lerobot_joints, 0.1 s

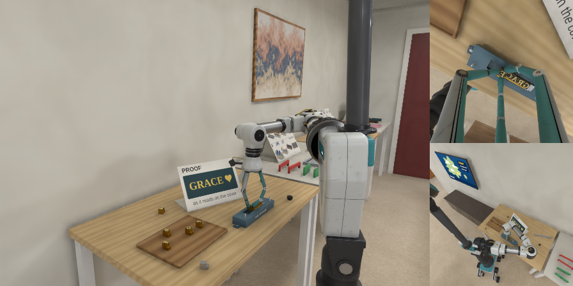R joints 73 91 -74 135 -92 84 -24, 303 -305 58, 2 5 -100, -36 -93 -5, 16, tips 0 -12 197, 14 6 198, -14 6 198. Torso joints 306. Base. Camera 160 769 544, 26 -94 -21, -96 -26 0
{"j1.pos": 72.9, "j2.pos": 90.6, "j3.pos": -73.6, "j4.pos": 135.5, "j5.pos": -92.4, "j6.pos": 84.1, "j7.pos": -23.7, "grip.pos": 9, "thumb_x.pos": 0.0, "thumb_y.pos": -12.2, "thumb_z.pos": 197.3, "index_x.pos": 14.5, "index_y.pos": 5.9, "index_z.pos": 198.0, "middle_x.pos": -13.6, "middle_y.pos": 5.8, "middle_z.pos": 198.4, "t1.pos": 306.4, "forward.pos": 0.0, "left.pos": 0.0, "turn_left.pos": 0.0}

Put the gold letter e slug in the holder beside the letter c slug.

{"j1.pos": 72.4, "j2.pos": 90.8, "j3.pos": -74.0, "j4.pos": 135.5, "j5.pos": -93.0, "j6.pos": 83.3, "j7.pos": -23.8, "grip.pos": 0, "thumb_x.pos": 0.0, "thumb_y.pos": -11.7, "thumb_z.pos": 197.1, "index_x.pos": 8.0, "index_y.pos": 4.4, "index_z.pos": 196.2, "middle_x.pos": -6.9, "middle_y.pos": 4.3, "middle_z.pos": 196.5, "t1.pos": 306.4, "forward.pos": -0.2, "left.pos": 0.0, "turn_left.pos": 0.0}
